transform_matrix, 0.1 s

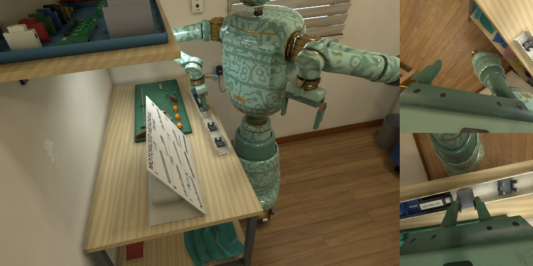R 286 -132 84, -15 9 -98, 47 88 1, 39. L 310 385 247, 0 1 -100, 0 -100 -1, 110. Base. Camera 998 686 735, -50 -61 -61, -74 67 -6
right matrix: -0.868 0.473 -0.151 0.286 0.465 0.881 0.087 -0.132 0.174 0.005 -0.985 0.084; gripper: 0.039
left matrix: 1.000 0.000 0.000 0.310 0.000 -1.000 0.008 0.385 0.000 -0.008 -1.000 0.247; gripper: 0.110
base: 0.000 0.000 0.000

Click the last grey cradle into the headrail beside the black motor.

right matrix: -0.866 0.473 -0.160 0.283 0.465 0.881 0.088 -0.135 0.182 0.001 -0.983 0.078; gripper: 0.029
left matrix: 1.000 0.000 0.000 0.310 0.000 -1.000 0.008 0.384 0.000 -0.008 -1.000 0.247
